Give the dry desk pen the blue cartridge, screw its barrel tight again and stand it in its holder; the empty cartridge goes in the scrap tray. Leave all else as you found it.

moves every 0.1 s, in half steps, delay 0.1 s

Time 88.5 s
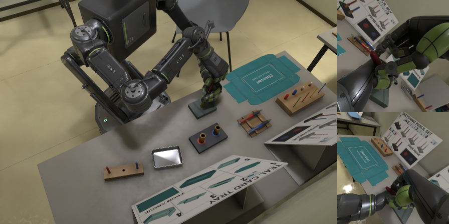C557 R555696423509598515585500448010t515529625i515564626m506543574r491540566l479539560e479666373 L542706401441500419419500559000t516451622i524446626m505455622r490457556l478458551e538728526

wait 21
Rt500506500i501493500
hold
Rt500506500i501493500
Rt500506500i501493500 Lm500502500
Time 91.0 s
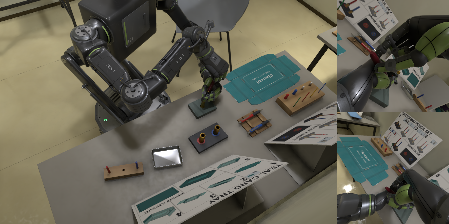C557 R555696423509598515585500448002t515534625i516559626m506543574r491540566l479539560e479666373 L542706401441500419419500559000t516451622i524446626m505455622r490457556l478458551e538729526

Rt500503499i501496499
Rt500507497i501491496m500500498r500500498l500500499
Rt501510496i502488495m500500497r500500497l500500497
Ri501490495m500500497
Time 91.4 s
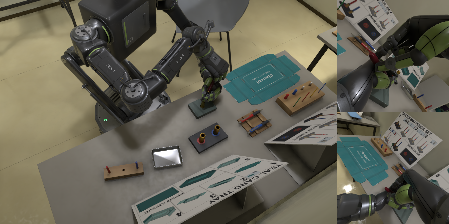C557 R555696423509598515585500448000t515535625i516557627m506544573r491540565l479539559e479666373 L542706401441500419419500559000t517451622i524446626m505456623r490457556l478458551e538729526

Rt501513497i502488496m500500497r500500497l500500497
Rt501512497m500500497r500500497l500500498
Rm500500497l500500498
Ri502487496m500500497r499500497l500501498
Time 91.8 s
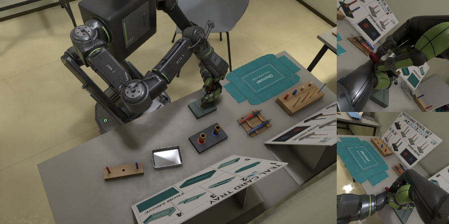C557 R555696423509598515585500448000t515536625i516557626m506544570r491540561l479539556e479666373 L542706401441500419419500559000t517451622i524446626m505456623r490457556l478458551e538729526

hold
Rm500500497r500501497l500501498
hold
Rm500500497r500501498l500501498
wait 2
Rm500501498r500501499l500501499
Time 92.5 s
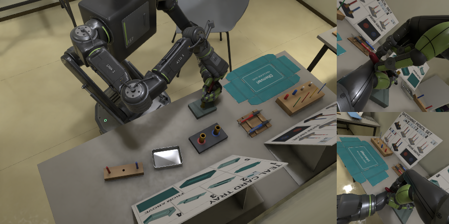C557 R555696423509598515585500448000t515536625i516557626m507544564r490541557l478541552e479666373 L542706401441500419419500559000t517451622i524446626m505456623r490457556l478458551e538729526

hold
hold
Rr499502499
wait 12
Rt501506499i501493498
Rt500501500i500499500
Rt500498500i500502500
Rt500496500i500504500
